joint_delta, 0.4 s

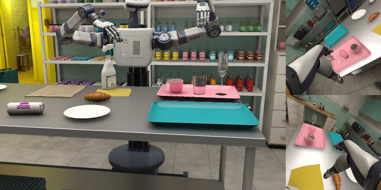R joints 98 31 -69 83 110 -67 -5, 577 -11 1195, -5 27 -96, 45 86 22, 96, tips 15 -12 123, 21 106 124, 4 106 125, -13 107 122, -28 104 102. L joints 44 106 6 108 109 -97 19, 340 453 1275, 0 0 -100, -100 0 0, 96, tips 15 12 123, 21 -106 124, 4 -106 125, -13 -107 122, -28 -104 102. Torso joints 667. Base. Camera 2134 417 1288, -96 -16 -24, -17 99 -1

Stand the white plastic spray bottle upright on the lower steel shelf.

R481534545475629344535500t500500500r500500500 L504498496502498499501500 T501 B500500500
